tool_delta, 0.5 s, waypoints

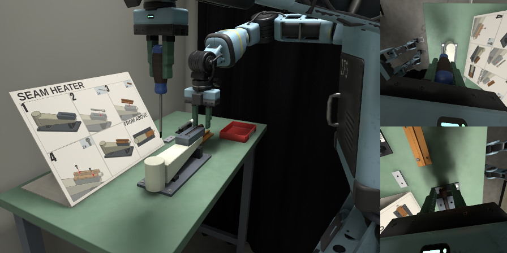R 43 285 847, 1 100 0, 89 -1 -47, 36. L -61 71 556, -1 100 0, -76 -1 65, 29. Base. Camera 1239, 0 33 94, 100 -1 0

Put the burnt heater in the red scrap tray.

R500499508500500500500 L500500500500500500471 B500500500
